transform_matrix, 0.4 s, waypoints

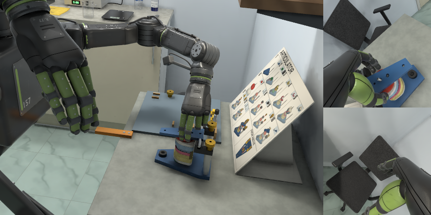R 357 -309 379, 0 0 -100, 86 -51 0, 96, tips 15 -12 123, 21 106 124, 4 106 125, -13 107 122, -28 104 102. L 510 88 113, 0 2 -100, -1 100 2, 53, tips 15 -13 124, 23 -81 125, 6 -81 125, -10 -41 65, -21 -39 59. Base. Camera 583 -726 645, -16 85 -49, 97 22 7
right matrix: 0.505 0.863 0.001 0.357 0.863 -0.505 0.000 -0.309 0.000 0.001 -1.000 0.379; gripper: 0.096; thumb: 0.015 -0.012 0.123; index: 0.021 0.106 0.124; middle: 0.004 0.106 0.125; ring: -0.013 0.107 0.122; little: -0.028 0.104 0.102
left matrix: -1.000 -0.006 0.003 0.510 -0.006 1.000 0.018 0.088 -0.003 0.018 -1.000 0.113; gripper: 0.053; thumb: 0.015 -0.013 0.124; index: 0.023 -0.081 0.125; middle: 0.006 -0.081 0.125; ring: -0.010 -0.041 0.065; little: -0.021 -0.039 0.059
base: 0.000 0.000 0.000

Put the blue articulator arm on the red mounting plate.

right matrix: 0.505 0.863 0.001 0.357 0.863 -0.505 -0.001 -0.309 0.000 0.002 -1.000 0.379
left matrix: -1.000 -0.006 0.001 0.529 -0.006 1.000 0.006 0.089 -0.001 0.006 -1.000 0.129; gripper: 0.031; thumb: 0.015 -0.025 0.124; index: 0.023 -0.069 0.125; middle: 0.006 -0.069 0.125
